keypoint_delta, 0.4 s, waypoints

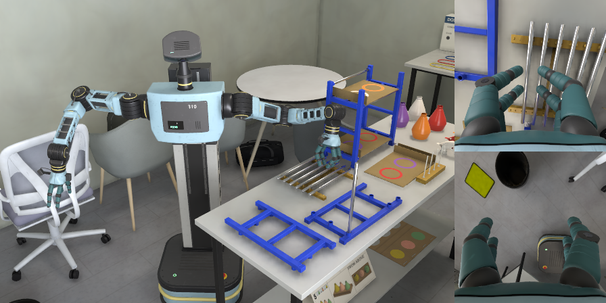R -774 1068 1638, -15 99 -7, 7 8 99, 112, tips 19 -66 131, 19 66 131, -19 66 131, -19 -66 131. L 381 948 1647, -14 96 -22, -73 5 68, 21, tips 19 19 131, 19 -19 131, -19 -19 131, -19 18 131. Base. Camera 1063, -2 47 88, 100 4 0

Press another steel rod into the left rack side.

R500500500500501500500500500t500500500i500500500m500500500r500500500 L482527552536505557530510551t500500500i500499500r500500500 B500500500
